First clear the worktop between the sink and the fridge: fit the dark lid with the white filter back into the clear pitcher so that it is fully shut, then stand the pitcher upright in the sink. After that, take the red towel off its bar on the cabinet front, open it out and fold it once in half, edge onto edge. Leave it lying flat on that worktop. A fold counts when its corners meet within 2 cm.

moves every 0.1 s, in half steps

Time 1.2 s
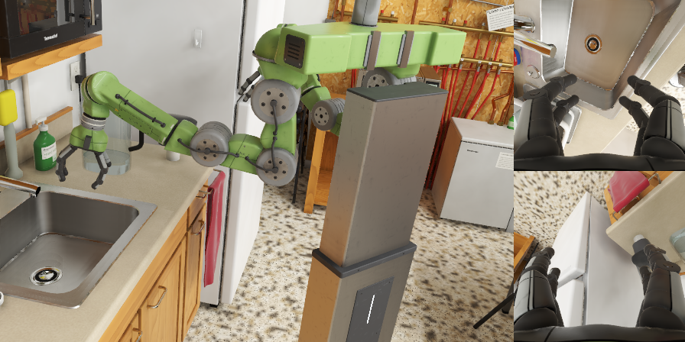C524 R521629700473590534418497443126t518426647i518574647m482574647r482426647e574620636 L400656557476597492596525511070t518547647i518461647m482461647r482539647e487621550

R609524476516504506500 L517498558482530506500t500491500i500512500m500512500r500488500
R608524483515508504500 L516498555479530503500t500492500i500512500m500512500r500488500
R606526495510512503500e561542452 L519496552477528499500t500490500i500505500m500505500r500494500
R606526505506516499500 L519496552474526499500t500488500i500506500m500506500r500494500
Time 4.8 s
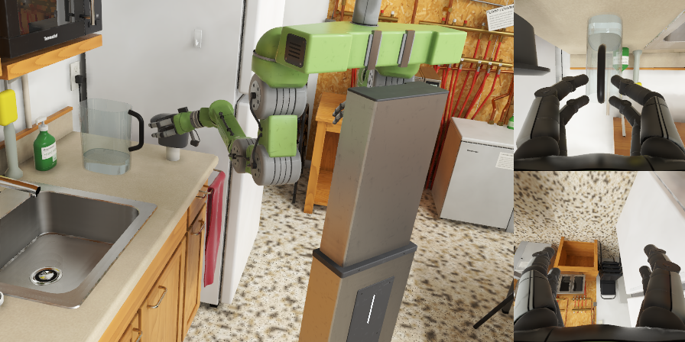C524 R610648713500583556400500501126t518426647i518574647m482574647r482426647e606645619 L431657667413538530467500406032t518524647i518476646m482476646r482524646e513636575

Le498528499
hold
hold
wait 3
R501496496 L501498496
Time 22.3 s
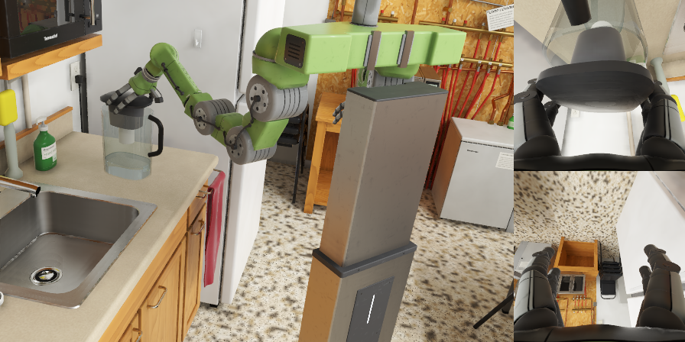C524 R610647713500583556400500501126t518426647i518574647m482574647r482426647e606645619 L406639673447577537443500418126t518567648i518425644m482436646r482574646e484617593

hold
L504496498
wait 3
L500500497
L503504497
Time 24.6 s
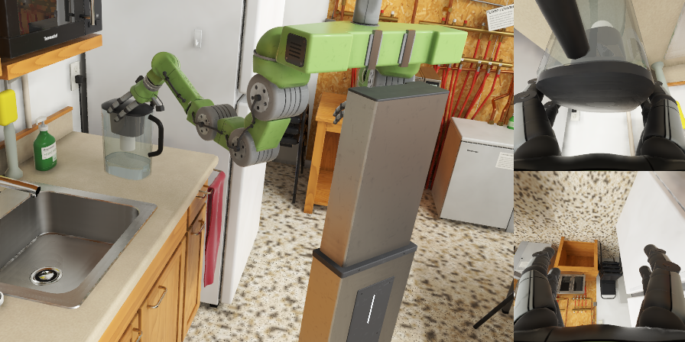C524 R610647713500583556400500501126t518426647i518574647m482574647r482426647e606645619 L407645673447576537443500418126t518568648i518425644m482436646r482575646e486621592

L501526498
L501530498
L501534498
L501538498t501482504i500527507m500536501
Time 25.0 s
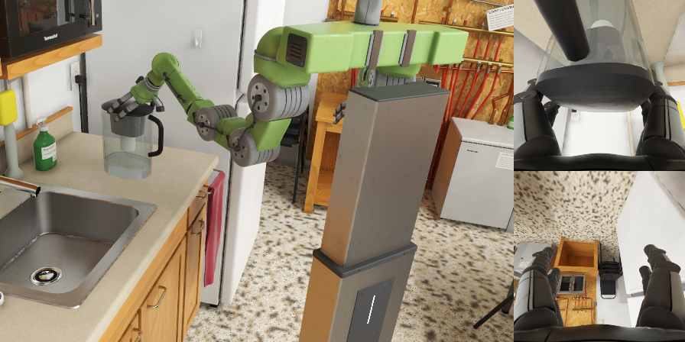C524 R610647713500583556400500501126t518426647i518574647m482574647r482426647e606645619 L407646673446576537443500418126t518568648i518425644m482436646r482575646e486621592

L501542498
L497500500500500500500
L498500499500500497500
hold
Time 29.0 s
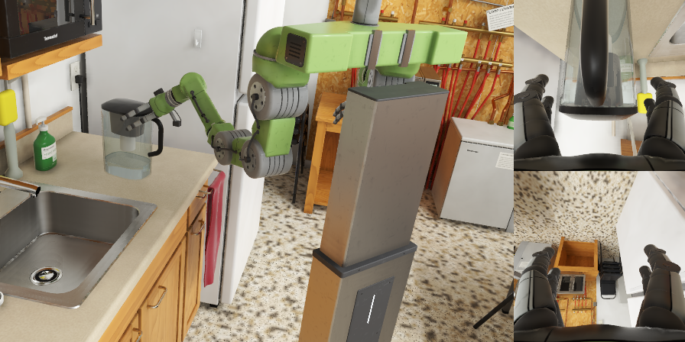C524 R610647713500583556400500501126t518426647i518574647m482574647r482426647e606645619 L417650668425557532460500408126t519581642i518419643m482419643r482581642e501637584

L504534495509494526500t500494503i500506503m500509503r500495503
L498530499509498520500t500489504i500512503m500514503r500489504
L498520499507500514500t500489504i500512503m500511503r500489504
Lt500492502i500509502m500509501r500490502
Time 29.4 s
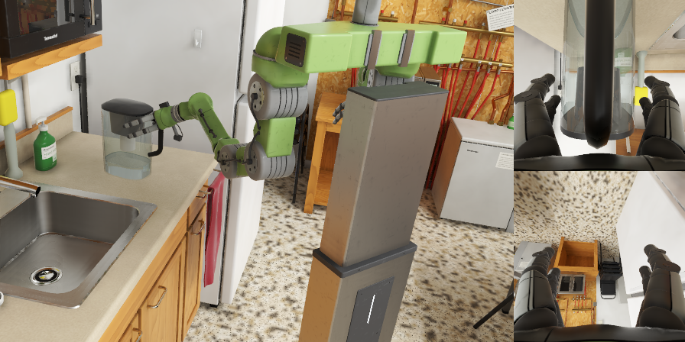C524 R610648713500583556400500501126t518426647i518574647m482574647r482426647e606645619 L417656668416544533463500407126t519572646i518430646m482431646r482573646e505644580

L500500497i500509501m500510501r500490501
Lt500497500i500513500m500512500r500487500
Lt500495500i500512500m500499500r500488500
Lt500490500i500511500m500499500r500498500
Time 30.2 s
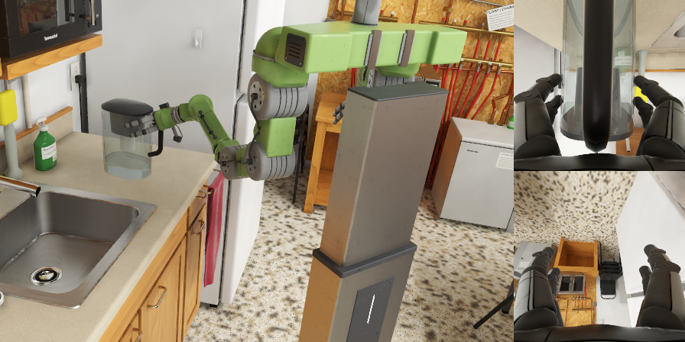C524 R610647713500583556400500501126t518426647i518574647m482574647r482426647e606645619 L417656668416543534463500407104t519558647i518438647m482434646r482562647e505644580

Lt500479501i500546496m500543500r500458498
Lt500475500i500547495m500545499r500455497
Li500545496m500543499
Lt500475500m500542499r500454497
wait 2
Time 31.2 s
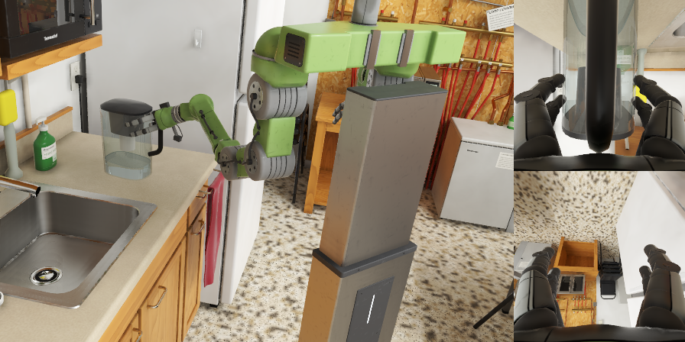C524 R609648713500583556400500501126t518426647i518574647m482574647r482426647e606645619 L417654667415541533464500407101t519558648i518442647m482438647r482561647e506644579

L505442488504496511500
L508452491504496508500
hold
L504480498
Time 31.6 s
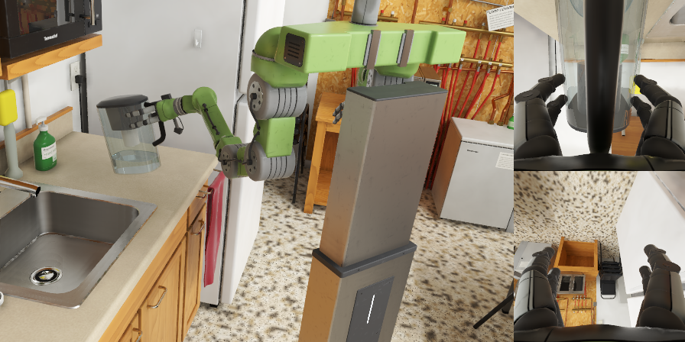C524 R610647713500583556400500501126t518426647i518574647m482574647r482426647e606645618 L417646666413538531467500406101t519558648i518442647m482440648r482560647e506643580

L503492497502500504500
hold
L502490494502500504500t499474500m500539499
L502484491502498507500
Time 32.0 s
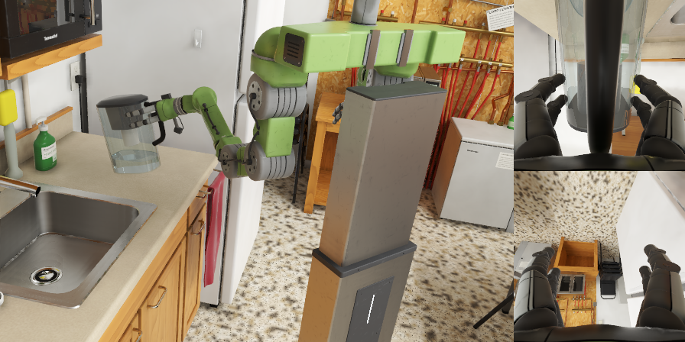C524 R610648713500583556400500501126t518426647i518574647m482574647r482426647e606645618 L417646666412537531467500406101t519558648i518442647m482440648r482560647e506643580

L503482487
L505478481502494504500
L505474475502490504500
L503470466502486504500
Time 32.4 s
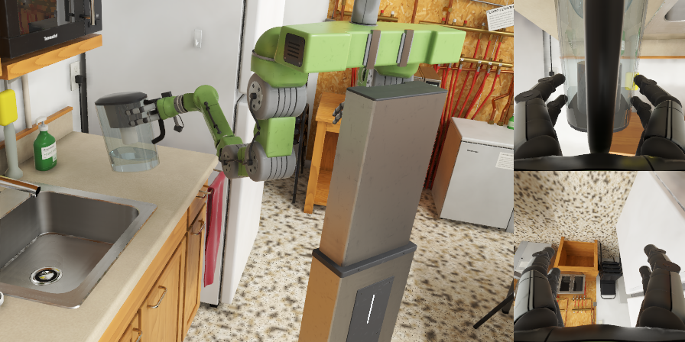C524 R610647713500583556400500501126t518426647i518574647m482574647r482426647e606645618 L417643663411536527471500404101t519558648i518442647m482440648r482560647e507643579

L502468457502482504500
L502466447502476504500
L503470440502472504500
L501472433501468506500
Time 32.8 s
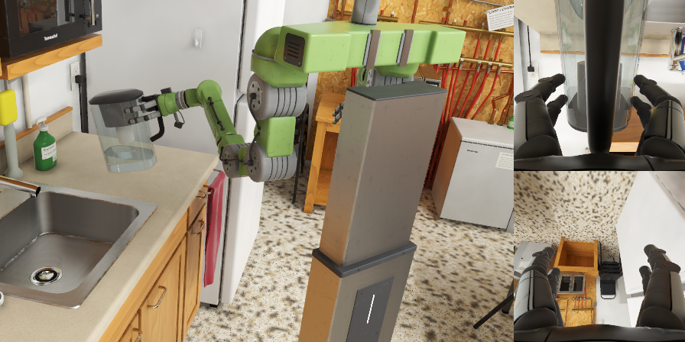C524 R610647713500583556400500501126t518426647i518574647m482574647r482426647e606645618 L417638654408535515484500401101t519558648i518442647m482440648r482560647e507642578

L499478432501464506500
L499482429500462503500
Re500502503 L499484429500462503500e494482508
L499486426500462503500i501544496m501538499r501455497
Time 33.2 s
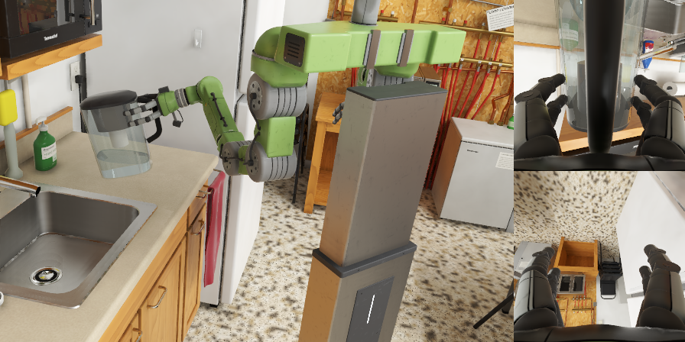C524 R610648713500583556400500501126t518426647i518574647m482574647r482426647e606645619 L416635637407535488513501401101t519558648i518442647m482440648r482560647e507640579

L497486425499462504500
L495488425497462503500
L490488424499462502500
L486490423500460503500
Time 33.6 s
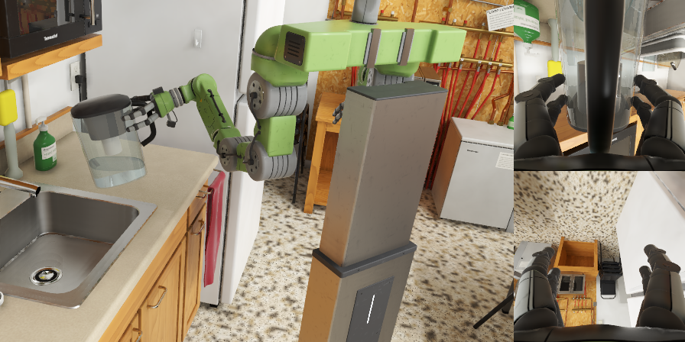C524 R610647713500583556400500501126t518426647i518574647m482574647r482426647e606645619 L415633620414535463539500408101t519558648i518442647m482440648r482560647e504637580

L482490422499460504500
L478492420497462503500
L477494418497464503500
L475494417499464502500i501544496m501538499r501455497
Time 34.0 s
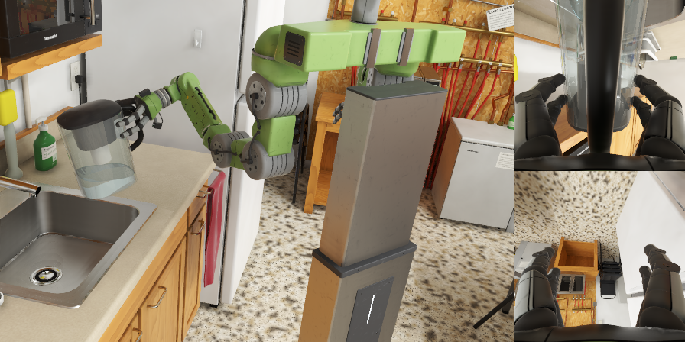C524 R610647713500583556400500501126t518426647i518574647m482574647r482426647e606645619 L410633603427535441563501423101t519558648i518442647m482440648r482560647e498635580

L473492417499462502500t498474500i501544496m501538499r501455497
L474492419497462503500i501544496m501538499r501455497
L476492420497464503500i501544496m501538499r501455497
L476494425497468500500i501544496m501538499r501455497
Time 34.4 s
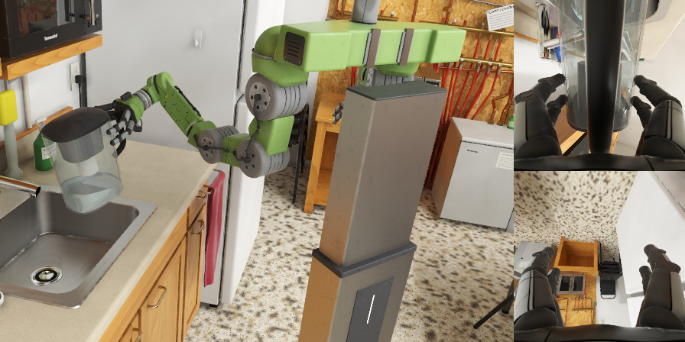C524 R610647713500583556400500501126t518426647i518574647m482574647r482426647e606645619 L404633585446535423582501443101t519558648i518442647m482440648r482560647e490632579

L480492434497472500500i501544496m501537499r501455497
L485492446497476503500i501544496m501537499r501455497
L489492457497480503500i501544496m501537499r501455497
L494492469499486502500i501544496m501537499r501455497
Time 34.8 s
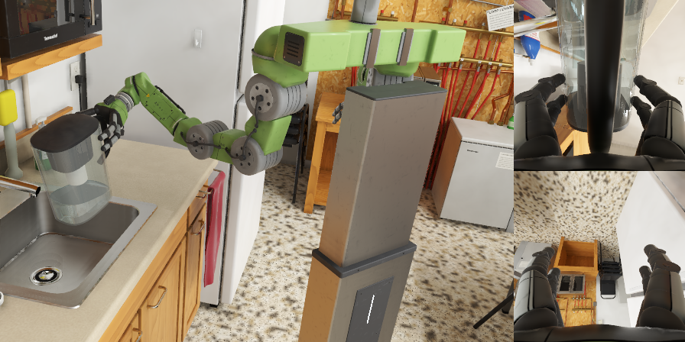C524 R609647713500583556400500501126t518426647i518574647m482574647r482426647e606645619 L399633572462535414592501460101t519558648i518442647m482440648r482560647e482628578

L498490480499492502500i501544496m501537499r501455497
Li501544496m501537499r501455497
Li501544496m501537499r501455497
L507492501496500502500i501544496m501537499r501455497
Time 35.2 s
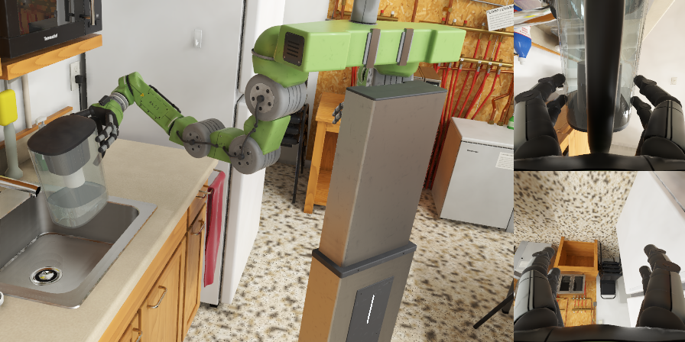C524 R609647713500583556400500501126t518426647i518574647m482574647r482426647e606645619 L399633569465536413593501463101t519558648i518442647m482440648r482560647e481628578

L506492499i501545496m501537499r501455497
L504492501496500502500i501545496m501537499r501455497
R504506498 L504496501i501545496m501537499r501455497
R504516498e499514502 L506508499i501545496m501537499r501455497e499504502
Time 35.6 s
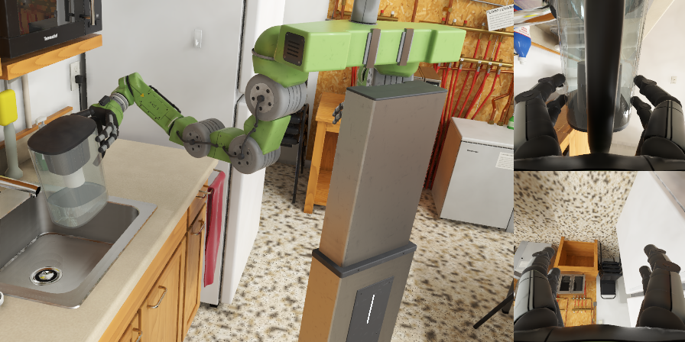C524 R609648713500583556400500501126t518426647i518574647m482574647r482426647e606645618 L398633569466535413593500463101t519558648i518442647m482440648r482560647e480628578

R506526499e500522500 L506518499496500502500i501545496m501537499r501455497e500512500
R506526499e500522500 L506518499i501545496m501537499r501455497e499518502
R506524499e500520500 L506516499i501545496m501537499r501455497e497520503
R504520498e499520502 L506514499i501545496m501537499r501455497e497520503
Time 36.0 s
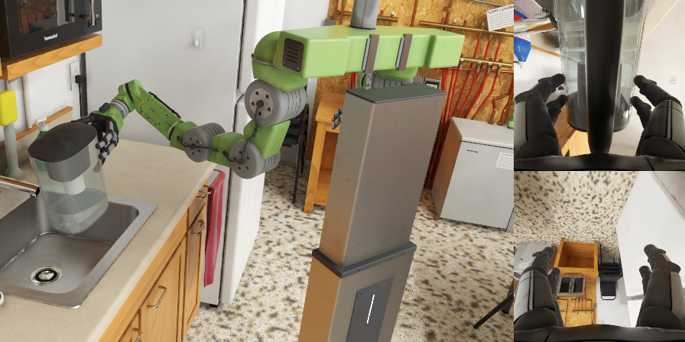C524 R609653713500583556400500501126t518426647i518574647m482574647r482426647e606650618 L398638569466534412593500463101t519558648i518442647m482440648r482560647e481631578

R504520498e500520503 L506512499i501545496m501537499r501455497e497518503
R504518498e499518504 L506510499i501545496m501537499r501455497e497516503
R506516499e499518504 L506508499i501545496m501537499r501455497e497516503
R506518499e500518503 L506512499i501545496m501537499r501455497e497518503
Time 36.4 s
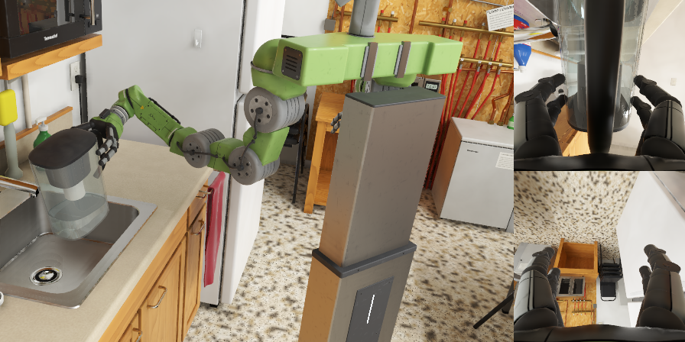C524 R609657712500583556400500501126t518426647i518574647m482574647r482426647e606654618 L398642569466534413593500463101t519558648i518442647m482440648r482560647e481635578

R506520499e500518503 L507512501i501545496m501537499r501455497e497518503
R503520500e499518502 L506512499i501545496m501537499r501455497e497518503
R503516500e500518503 L504508501i501545496m501537499r501455497e497516503
R504518498e500518503 L506510499i501545496m501537499r501455497e497516503
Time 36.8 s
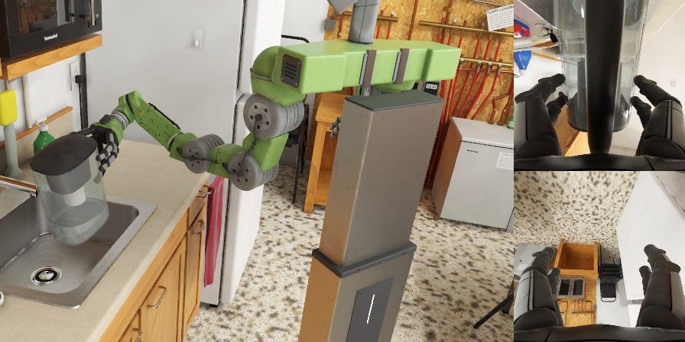C524 R609662713500583556400500501126t518426647i518574647m482574647r482426647e606658618 L398647569466534413593500463101t519558648i518442647m482440648r482560647e481640578

R506518499e500518503 L506510499i501545496m501536499r501455497e497518503
R506520499e500520503 L506512499i501545496m501536499r501455497e497520503
R506520499e500520503 L506512499i501545496m501536499r501455497e497520503
R504522498e499520502 L506514499i501545496m501536499r501455497e497518503
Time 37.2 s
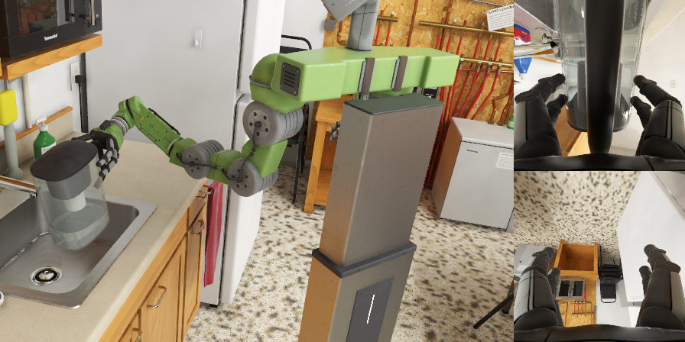C524 R610666713500583556400500501126t518426647i518574647m482574647r482426647e606662618 L399651569466534413593500463101t519558648i518442647m482440648r482560647e481644578

R504518498e499518502 L504510501i501545496m501536499r501455497e497516503
R504518498e500518503 L504510501i501545496m501536499r501455497e497516503
R506518499e500518503 L506508499i501545496m501536499r501455497e497518503
R506518499e500518503 L506512499i501545496m501536499r501455497e499518502
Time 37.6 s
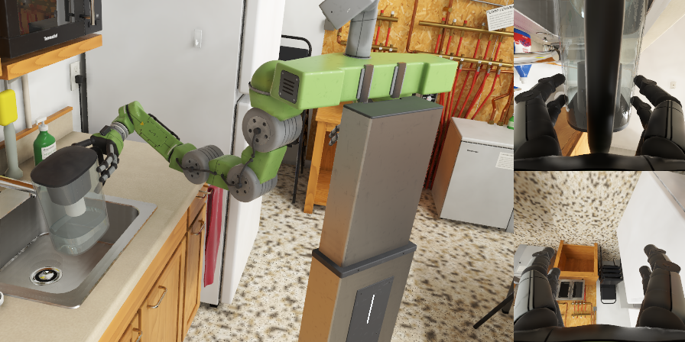C524 R610670713500583556400500501126t518426647i518574647m482574647r482426647e606667618 L399655569466534413593500463101t519558648i518442647m482440648r482560647e481648578

R504518498e500518503 L506510499i501545496m501536499r501455497e497516503
R503518500e499518502 L506510499i501545496m501536499r501455497e497518503
R503518500e500518503 L506508499i501545496m501536499r501455497e497518503
R506518499e500518503 L506512499i501545496m501536499r501455497e497518503
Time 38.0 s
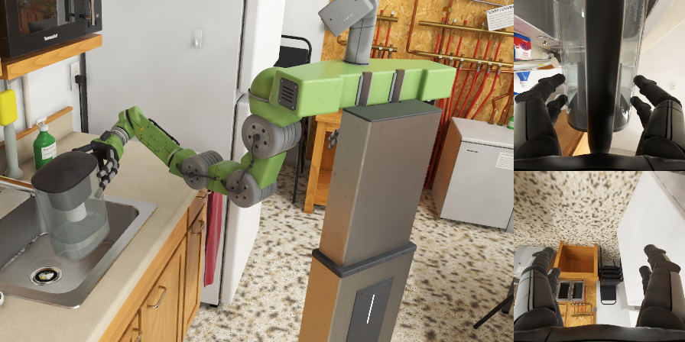C524 R609674713500583556400500501126t518426647i518574647m482574647r482426647e606671618 L399659569466534413593500463101t519558648i518442647m482440648r482560647e481652578

R506520499e499520502 L504514501i501545496m501536499r501455497e497518503
R504518498e500518503 L504510501i501545496m502536499r501455497e497516503
R504518498e499518502 L506508499i501545496m502536499r501455497e497516503
R506518499e500518503 L506508499i501545496m502536499r501454497e499516502
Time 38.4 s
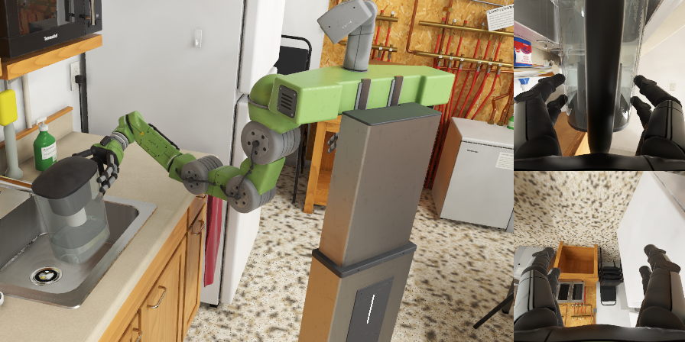C524 R609678713500583556400500501126t518426647i518574647m482574647r482426647e606675618 L399663569466534413593500463101t519558648i518442647m482440648r482560647e481656578

R506520499e500518503 L506512499i501545496m502536499r501454497e497518503
R503520500e499518502 L504512501i501545496m502536499r501454497e497518503
R503518500e500518503 L506510499i501545496m502536499r501455496e497516503
R504516498e500518503 L506510499i501545496m502536499r501454496e497516503
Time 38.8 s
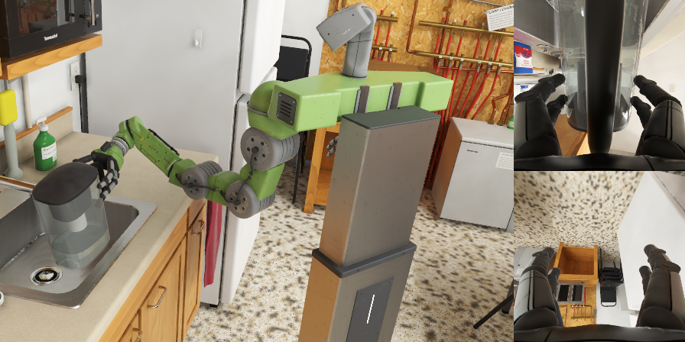C524 R609682713500583556400500501126t518426647i518574647m482574647r482426647e606679618 L399667569466534413593500463101t519558648i518442647m482440648r482560647e481660578

R504518498e499518502 L506510499i501545496m502536499r501454496e497518503
R504520498e499518502 L506512499i501545496m502536499r501454496e497518503
R506516499e500516503 L504508501i501545496m502536499r501454496e497516503
R506516499e500516503 L504508501i501545496m502536499r501454496e497516503
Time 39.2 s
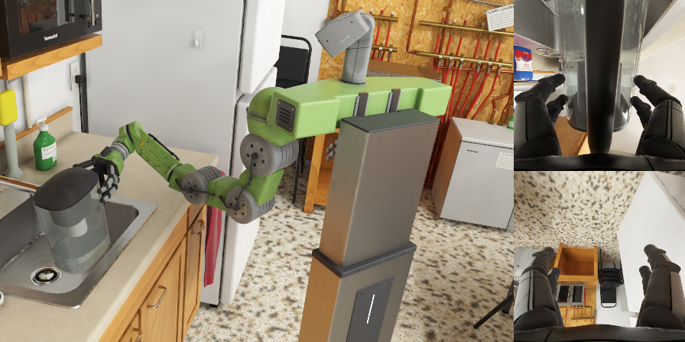C524 R610686713500583556400500501126t518426647i518574647m482574647r482426647e606683618 L399671569466534413593500463101t519558648i518442647m482440648r482560647e481664578

R503518500e500518503 L506508499i501545496m502536499r501454496e497516503
R503518500e500518503 L506510499i501545496m502536499r501454496e499516502
R504516498e500516503 L506508499i501545496m502535499r501454496e497516503
R504518498e499518502 L504510501i501545496m502535499r501454496e497516503
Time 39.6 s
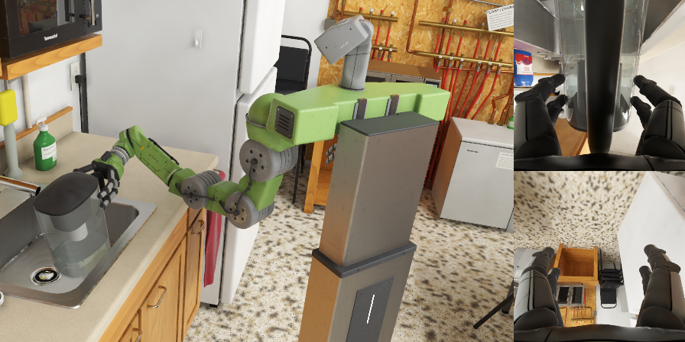C524 R609689713500583556400500501126t518426647i518574647m482574647r482426647e606686618 L399674569466534413593500463101t519558648i518442647m482440648r482560647e481668578

R504518498e500518503 L504510501i501545496m502535499r501454496e497516503
R504516501e500516503 L506510499i501545496m502535499r501454496e497516503
R506516499e500516503 L506508499i501545496m502535499r501454496e499516502
R504516498e499516502 L504508498i501545496m502535499r501454496e496516502
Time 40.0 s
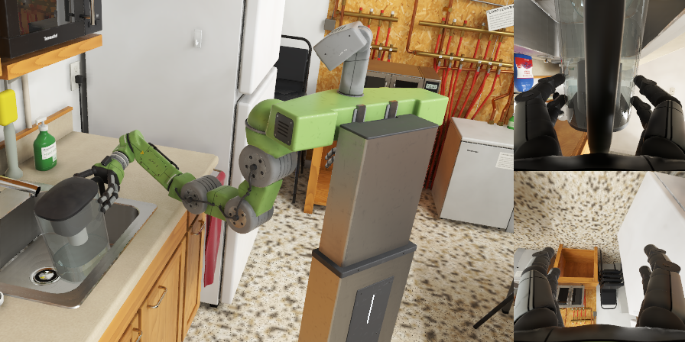C524 R610694713500583556400500501126t518426647i518574647m482574647r482426647e606690618 L399679569466534413593500463101t519558648i518442647m482440648r482560647e481672578

R504516498e499516502 L503508500i501545496m501535499r501454496e496516502
R503518500e500516503 L504508501i501545496m501535499r501454496e497514503
R503518500e500516503 L504510501i501545496m501535499r501454496e499514502
R506514499e500514503 L506506499i501545496m501535499r501454496e499514502
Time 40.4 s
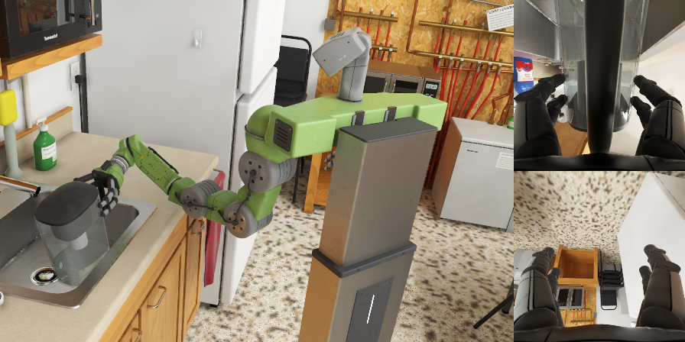C524 R609697713500583556400500501126t518426647i518574647m482574647r482426647e606694618 L399682569466534413593500463101t519558648i518442647m482440648r482560647e481675578

R506506499e501510506 Li501545496m501535499r501454496e497510503
Re501506506 Li501545496m501535499r501454496e497506503
Li501545496m501535499r501454496
Li501545496m501535499r501454496
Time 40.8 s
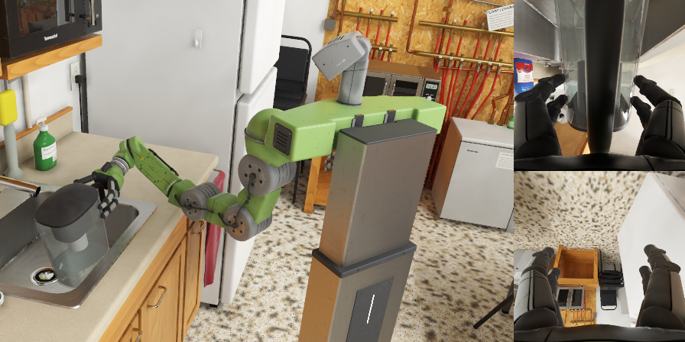C524 R610698713500583556400500501126t518426647i518574647m482574647r482426647e606695619 L399683569466534413593500463101t519558648i518442647m482440648r482560647e481677578

Re500500503 Li501545496m501535499r501454496e497500503
Li501545496m501535499r501454496
Li501545496m501535499r501454496
L504494501i501545496m501535499r501454496
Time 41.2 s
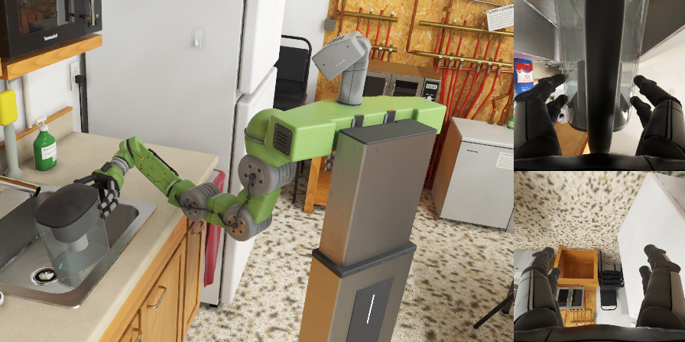C524 R610698713500583556400500501126t518426647i518574647m482574647r482426647e606695619 L399683569466534413593500463101t519558648i518442647m482440648r482560647e481677578

L504498501i501545496m501535499r501454496
L506502502i501545496m501535499r501454496
L508506506i501545496m501535499r501454496
L510510513i501545496m501535499r501454496
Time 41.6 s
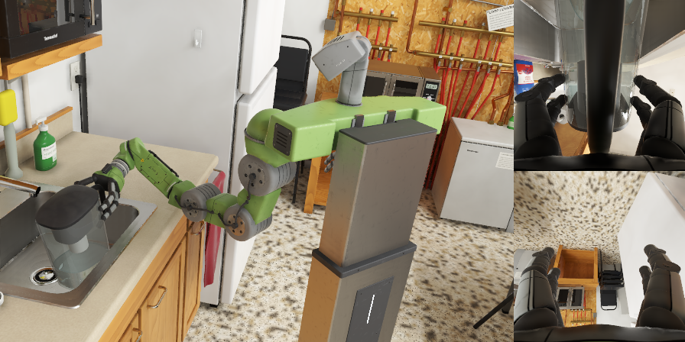C524 R610698713500583556400500501126t518426647i518574647m482574647r482426647e606695619 L399685570466534413593500463101t519558648i518442647m482440648r482560647e481678578

L512512517i501545496m501535499r501454496
L513510522i501545496m501535499r501454496
L515510526i501545495m501535499r501454496
L515510526i501545495m501535499r501454496
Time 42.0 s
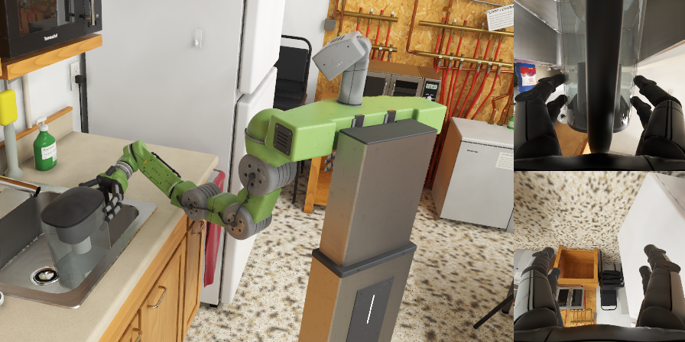C524 R610698713500583556400500501126t518426647i518574647m482574647r482426647e606695619 L401688575465533412593500463100t518558648i518442647m482440647r482560647e481678580

L513510522i501545495m501535499r501454496
L512508520i501545495m501535499r501454496
L508508515i501545495m501535499r501454496
L506504508504502498500i501545495m501535499r501454496
